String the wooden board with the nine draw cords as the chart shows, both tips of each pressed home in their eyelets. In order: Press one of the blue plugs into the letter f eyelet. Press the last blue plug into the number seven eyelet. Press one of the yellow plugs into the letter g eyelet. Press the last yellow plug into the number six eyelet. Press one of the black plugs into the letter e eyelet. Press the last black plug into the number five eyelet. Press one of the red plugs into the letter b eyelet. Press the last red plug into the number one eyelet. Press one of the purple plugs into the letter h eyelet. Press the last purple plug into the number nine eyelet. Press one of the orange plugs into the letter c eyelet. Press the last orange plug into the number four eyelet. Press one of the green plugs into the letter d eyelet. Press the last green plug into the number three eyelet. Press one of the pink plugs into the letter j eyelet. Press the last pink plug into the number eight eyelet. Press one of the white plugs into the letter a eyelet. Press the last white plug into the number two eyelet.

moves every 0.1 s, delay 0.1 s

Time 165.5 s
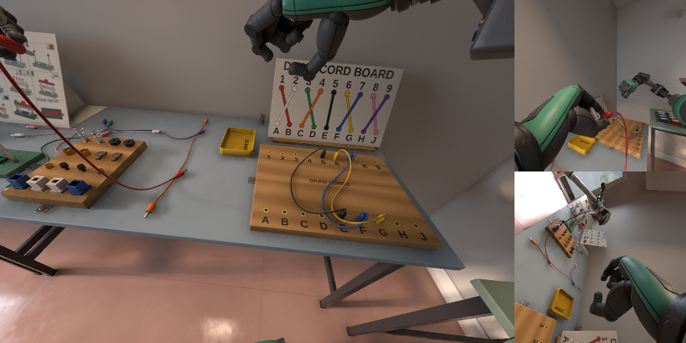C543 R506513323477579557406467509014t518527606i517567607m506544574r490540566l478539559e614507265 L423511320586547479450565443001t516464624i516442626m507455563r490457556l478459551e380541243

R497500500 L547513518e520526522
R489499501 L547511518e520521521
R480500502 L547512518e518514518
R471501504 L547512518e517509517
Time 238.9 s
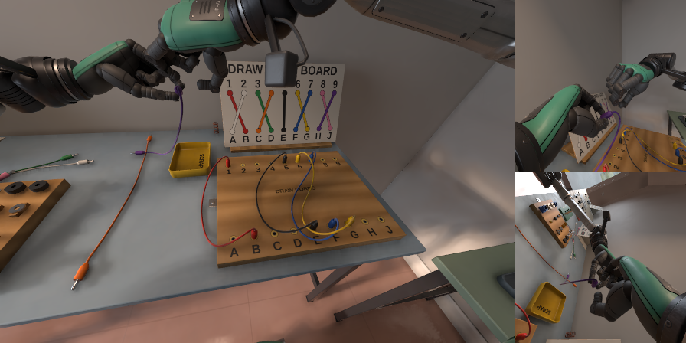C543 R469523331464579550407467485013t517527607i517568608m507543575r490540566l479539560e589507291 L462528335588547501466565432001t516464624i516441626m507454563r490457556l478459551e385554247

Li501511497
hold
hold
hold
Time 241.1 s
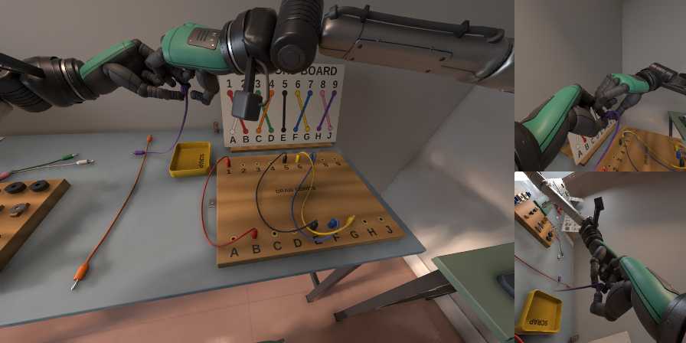C543 R464527335458575551412452498012t517528607i517566608m507543575r490540566l479539560e588509293 L463527335588547501466565432001t516463624i516441626m507455563r490457556l478459551e385554247

Ri501495500
Ri501495500 Lt500489496i502512496
Rt500497500i500495500
Ri500495500
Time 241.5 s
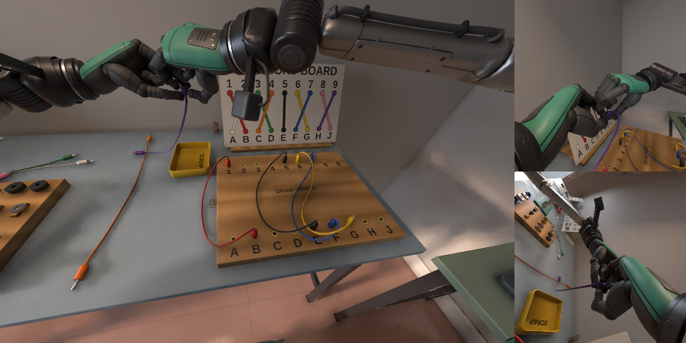C543 R464527335458575552412452498005t517532607i518560608m507543575r490540566l479539560e588509293 L463528335588547501466565432001t516463624i516441626m507455563r490457556l478459551e385554247

Ri501495500
Rt500502499i500498499
Rt501506498i501496497m500500498r500500499l500501498
Rt501509497i501493495m500500497r500500497l501500497
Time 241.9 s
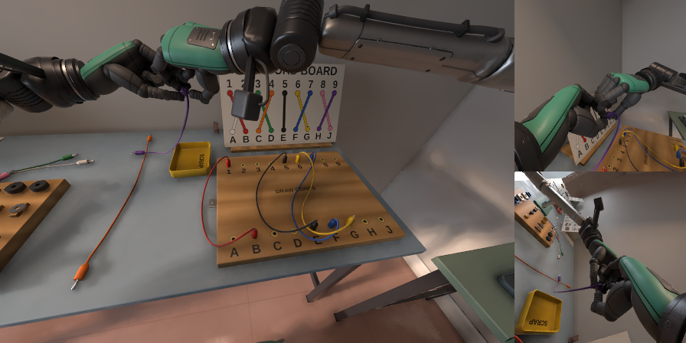C543 R464527335458575552412452498005t517530606i519556609m507543575r490540566l479539560e588509293 L464528335588547501466565432001t515464624i516441626m507455563r490457556l478459551e385554247

Rt501508496i502492494m500500497l501500497
Rt500509496i502490494m500500497r500500497l501500497
Ri502489494m500500497r500500497
Rm500500497l500500498
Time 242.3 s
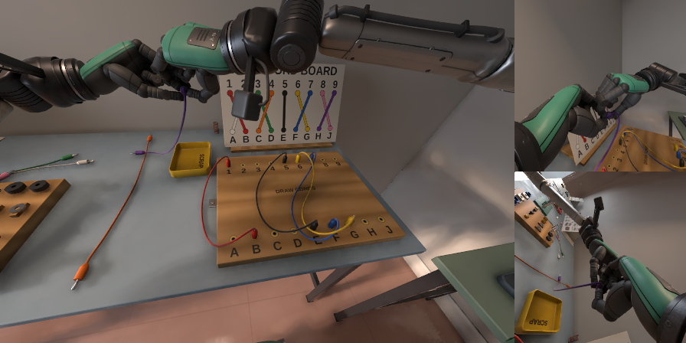C543 R464527335458575552412452498002t518534606i519557608m507543571r490540563l479539556e588509293 L463528335588547501466565432001t515464624i516441626m507455563r490457556l478459551e385554247

Rm500500497r500500497l500500498
hold
Rm500500497r500501497l500501498 Lt501494498i501506498
Lt500499500i500500501
Rm500500497 Lt500501500i500499500
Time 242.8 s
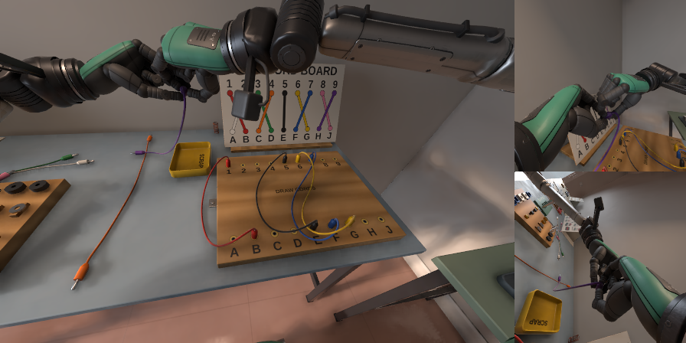C543 R464527335458575552412452498001t518534606i518557609m507544566r490541558l479540553e588509293 L463528335588547501466565432001t514464624i516441626m507455563r490457556l478459551e385554247

Rm500501498r500501499l500501499 Lt500501500i500499500
Lt500502500i500498499
Lt500503500i499497500
Rm500501499r499501499l500501499 Lt501507500i499494499m500502503r500502504l500500502
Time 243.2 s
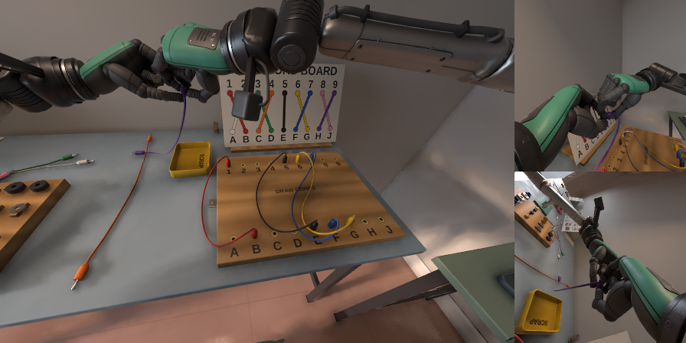C543 R464527335458575552412452498002t518534606i518557609m507544563r490542557l478541551e588509293 L463527335588547501466565432004t514466624i516439626m507454563r490457556l478459551e385554247

Lt501505500m500501504r500501503l500501503
Lm499501507r500502507l501502506
Li500499500r500500504
Lm500500502r500500504l500500503
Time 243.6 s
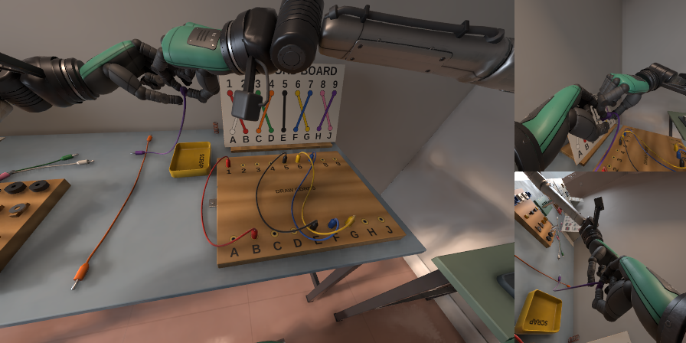C543 R464527335458575552412452498002t518534606i518557609m507545563r490542556l478542551e588509293 L463527335588547501466565432012t515472624i515433625m506456569r490459562l478460556e385554247

Li500501500m500500502r500500502l500500502
Lm500500502r500500502
L500500501
L498503504m500500502r500501501l501500501
L496507510m500500502r500501501
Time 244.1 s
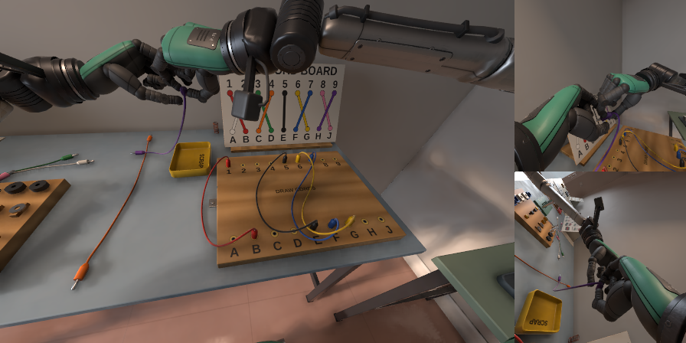C543 R464527335458575552412452498002t518534606i518557609m507545563r490542556l478542551e588509293 L463528336588547501466565432011t515472624i515434626m506457571r490459565l478461559e386554248

L492510514m500500502
L488509516
L485506514
L486501509e501496505
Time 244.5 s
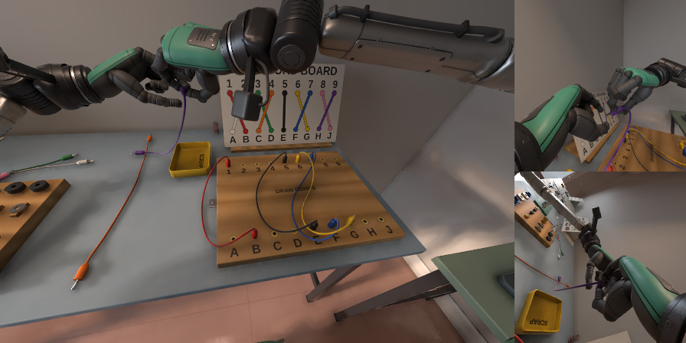C543 R464527335458575552412452498002t518534606i518557609m507545563r490542556l478542551e588509293 L460531341588547501466565432011t515472624i515434625m506457574r490460566l479461559e388556250

L489498504
hold
L499499500
hold
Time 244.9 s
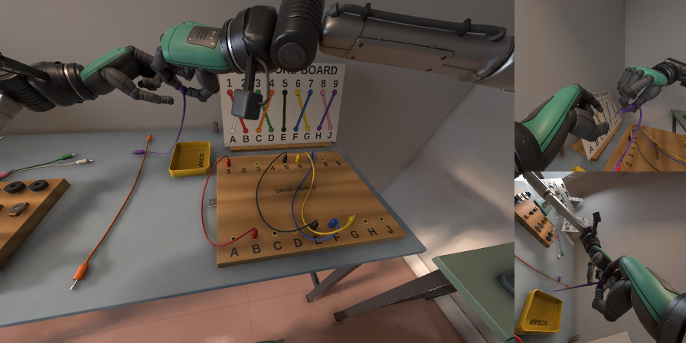C543 R464527335458575552412452498002t518534606i518557609m507545563r490542556l478542551e588509292 L455531344588547501466566432011t515472624i515434625m506457574r490460566l479461559e388554252

hold
L496497500
L490495500
R501500500498502499500 L482494501499499503500
R501500500495504499500 L475497503498498506500
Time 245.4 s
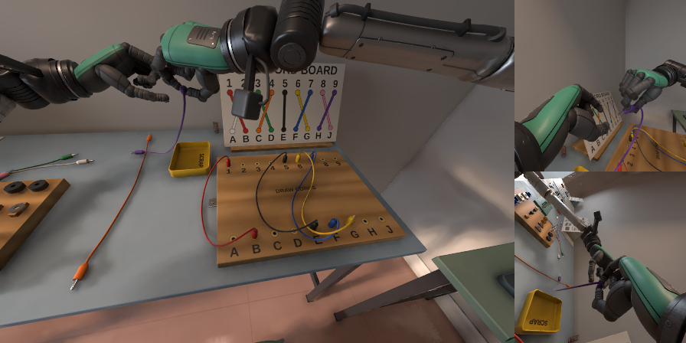C543 R465527335458575551412452499002t518534606i518557609m507545563r490542556l478542551e588509292 L452530344588547501466565432011t515472624i515434625m506457574r490460566l479461559e388554251

R501500499490506500500 L470503505497495510500
R502501499486508499500e495498502 L467511508496493514500
R503501500482511499500 L467518512495491518500
R503502500479512499500 L467523514493489521500
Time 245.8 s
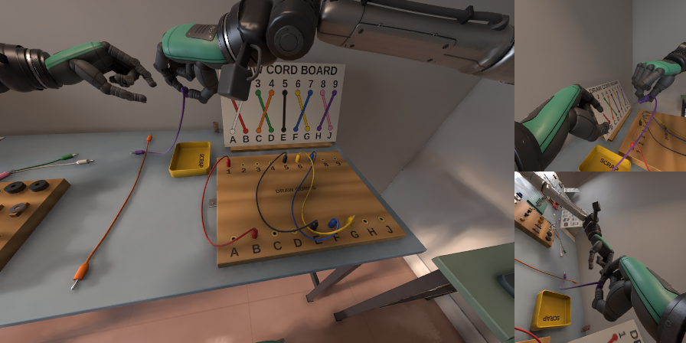C543 R466528334465584542412455516002t518534606i518557609m507545563r490542556l478542551e587508293 L439534347578562505462555426011t515472624i515434625m506457574r490460566l479461559e385548250

R503502500479513498500 L468526514493489523500
R504502500479513498500 L468526515493489523500e498482501
R504502500479513499500 L468526515493488523500e499482503
R504503500479513499500 L468526515494488523500e501485505
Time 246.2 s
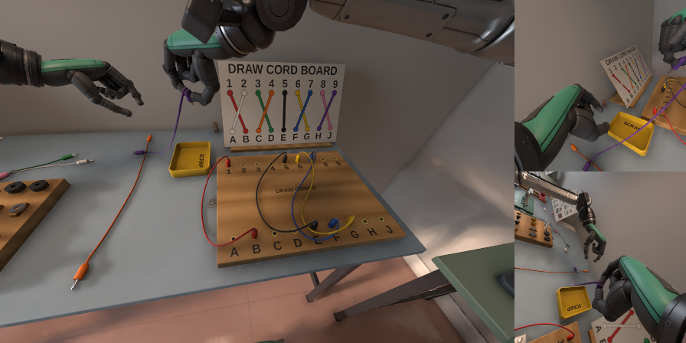C543 R467530334473594519417467545002t518534606i518557609m507545563r490542556l478542551e583504293 L423546354553585508460533415011t515472624i515434625m506457574r490460566l479461559e384541251

R504503500479512498500 L469527515494489523500
R504503501480512498500 L470528515494489522500
R504503501481512498500 L471528515494489521500
R503503500483510499500 L475527514494491519500
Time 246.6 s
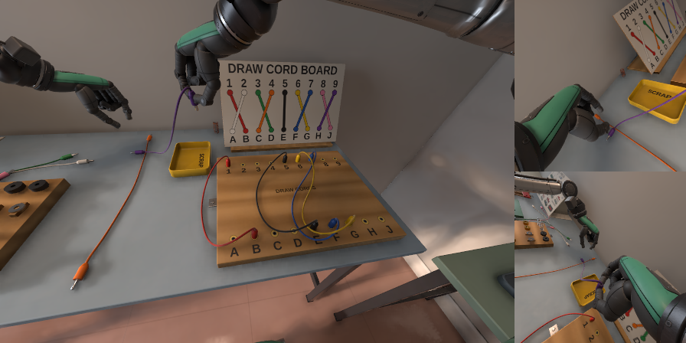C543 R469532333476597493427487568002t518534606i518557609m507545563r490542556l478542551e579503294 L408559360521598505468512406011t515472624i515434625m506457574r490460566l479461559e385535254

R502502500488507499500 L481525510496493515500
R502501500493505499500 L488522507497495511500
R501500500t500507497i503488493r500501500 L494516504499497506500
R500500500499501500500e499503502 L498510501500499503500
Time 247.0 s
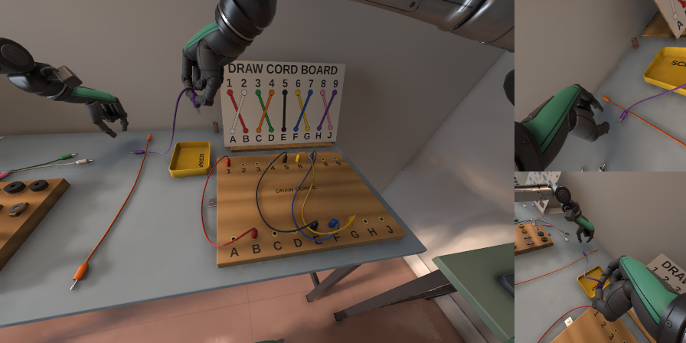C543 R470532332476595480435499576002t518534606i518557609m507545563r490542556l478542551e577502295 L400569363501600499476500403011t515472624i515434625m506457574r490460566l479461559e389534258

L500505500
hold
hold
hold
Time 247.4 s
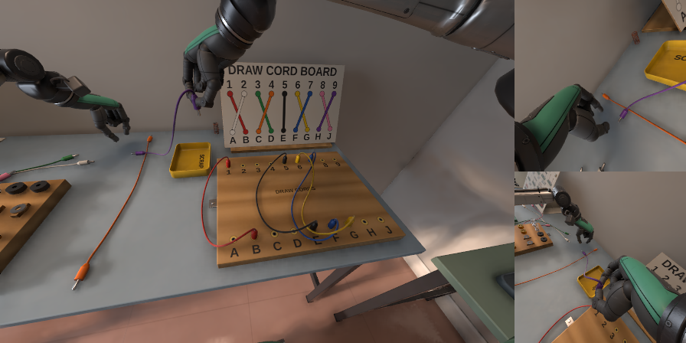C543 R470533333476595480435500576002t518534607i518556609m507545563r490543556l478542551e577503296 L399572364500600500476500403011t515472624i515434625m506457574r490460566l479461559e389535258

hold
hold
L502503499500495500500
L505508499500489500500
L509515499500484500500
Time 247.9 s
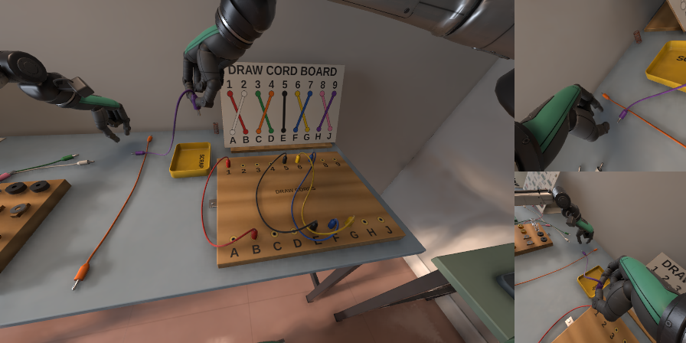C543 R470533333476595480435500576002t518534607i518556609m507545563r490543556l478542551e577503296 L400573364500600500481500402011t515472624i515434625m506457574r490460566l479461559e389536258

L511519499500480499500
L511520499500479500500e498502499
L510518499500481500500e500501501
L506516499500487500500
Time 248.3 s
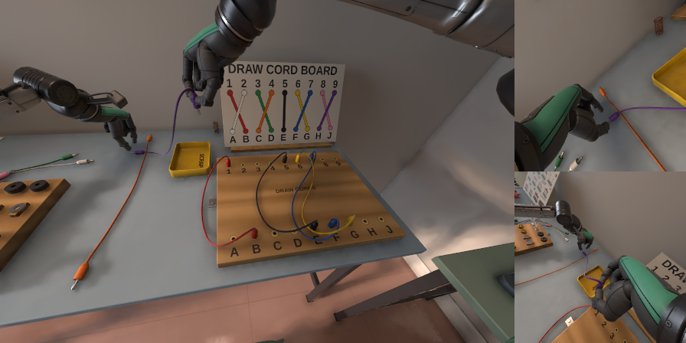C543 R470532332476595480435500576002t518534607i518556609m507545563r490543556l478542551e577503295 L404580363500600500510500400011t515472624i515434625m506457574r490460566l479461559e388536256

R500498499 L503513500500494500500
L501511499
L500507500
L500503500
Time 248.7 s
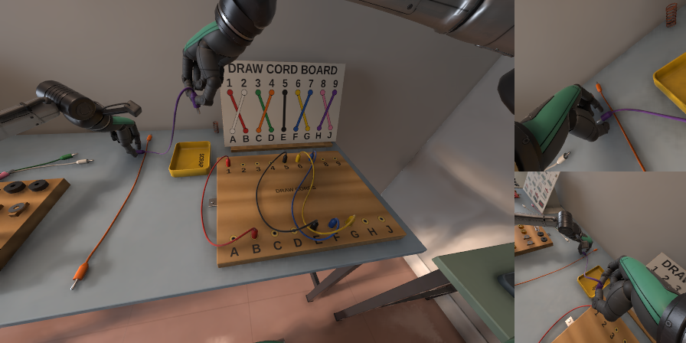C543 R470532332476595480435500576002t518534607i518556609m507545563r490543556l478542551e577503295 L405586363500600500519500402011t515472624i515434625m506457574r490460566l479461559e388538257

Lt500498500i500503500
Lt500496500i500505500
Lt500496500i500506500
Lt500496500i501506500
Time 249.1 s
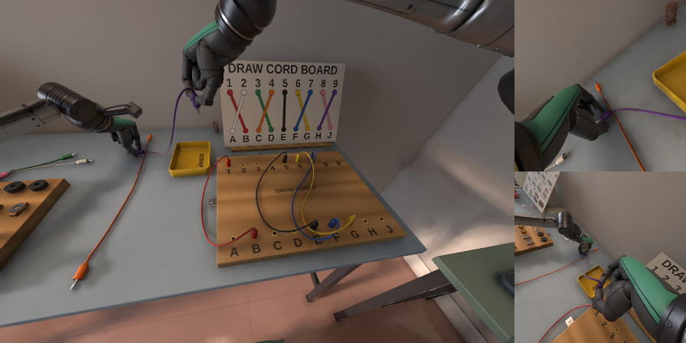C543 R470532332476595480435500576002t518534607i518556609m507545563r490543556l478542551e577503295 L405586363500600500518500402007t515469624i515437626m506457574r490460566l479461559e388539257

Lt500496500i501506500
Li501506500
Lt500501500i500502499
Lt501496499i501506498
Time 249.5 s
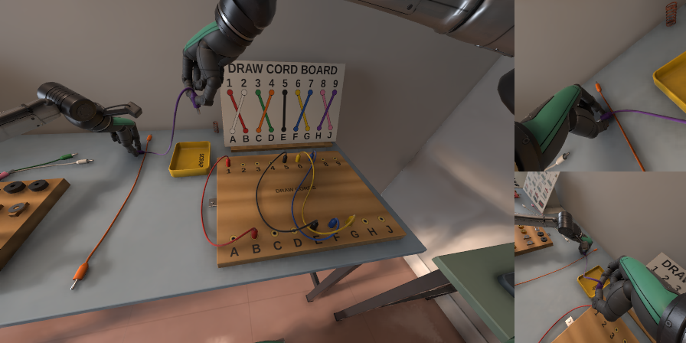C543 R470532332476595480435500576002t518534607i518556609m507545563r490543556l478542551e577503295 L405586363500600500518500402002t515466624i516442626m506457574r490460566l479461559e388539257

Lt501491497i502509496m500500497r500500497l500500498
Lt501488496i502511496
Lm500500497r500500497l501500497
Lm500500497r500500497
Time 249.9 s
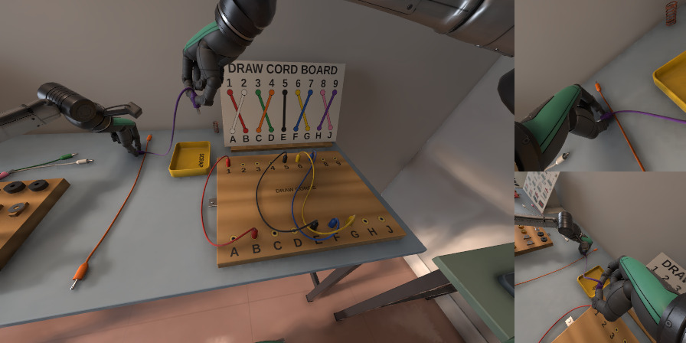C543 R470532332476595480435500576002t518534607i518556609m507545563r490543556l478542551e577503295 L405586363500600500518500402001t515466624i517444625m506457571r490460563l479461557e388539257

Lm500500497l501500498
Lm500500497r500500497l500500498
hold
L500499500m500500497r500499497l500500498
L500496500
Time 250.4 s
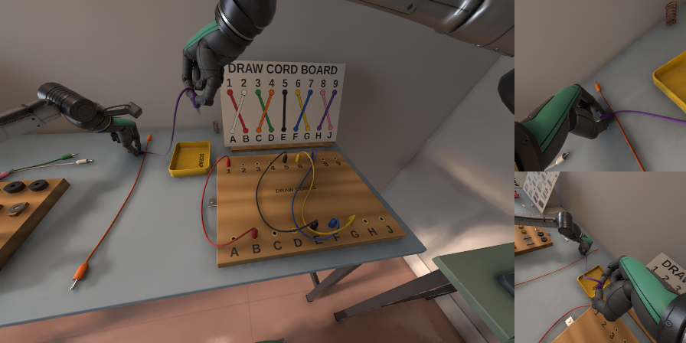C543 R470532332476595480435500576002t518534607i518556609m507545563r490543556l478542551e577503295 L405586363500600500518500402001t515466624i516444625m507456567r490460560l479460554e388539257

L501492500m500500497r500499498l500499498
L503486499501501499500
L508481498501502498500
L516478496502504496500m500499499r499499499l500499499
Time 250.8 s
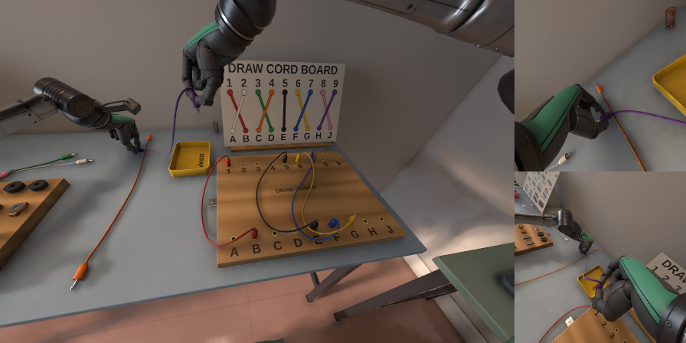C543 R470532332476595480435500576002t518534607i518556609m507545563r490543556l478542551e577503295 L406583363501600500518500402001t515466624i516443625m507456564r490459557l479460552e388538257

L525477494504506493500
L534477492505508491500
R501500499 L541478491506510489500e495498493
R507502498500499500500 L544478491507511488500e495498493
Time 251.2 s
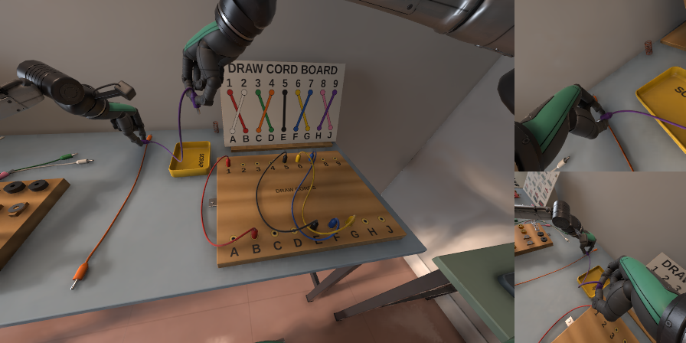C543 R470532332476595480435500576002t518534607i518556609m507545563r490543556l478542551e577503295 L417574361510599505510504401001t515466624i516443625m507455563r490458556l478459551e386537254

R515504495 L544477491507511488500
R526508491499499500500 L545479490506511488500
R536511488499498501500 L545479491506512487500
R544515485499498501500 L545478491507512487500
